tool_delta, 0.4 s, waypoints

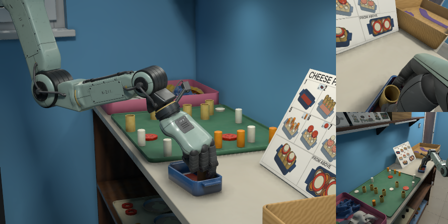R 78 458 1300, 16 95 28, 61 12 -79, 12, tips 20 35 148, 20 79 149, 8 54 76, -14 52 67. Base. Camera 501, 0 23 97, 100 2 0

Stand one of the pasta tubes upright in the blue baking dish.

R500499501501501500488t501508498i501492498m500500501r500500500 B500500500
